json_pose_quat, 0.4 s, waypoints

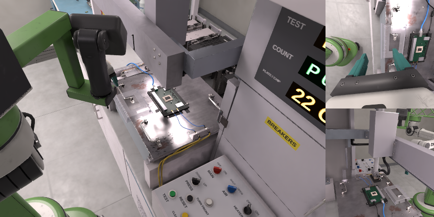R 243 515 172, -1 26 -97, 56 80 21, 71. Camera 672 -125 813, -19 67 -72, 96 29 2
{"arm": {"position": [0.243, 0.515, 0.172], "rotation": [0.043, -0.292, -0.948, -0.123], "gripper": 0.071}}

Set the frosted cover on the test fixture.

{"arm": {"position": [0.247, 0.532, 0.065], "rotation": [-0.058, -0.383, -0.907, -0.164], "gripper": 0.067}}
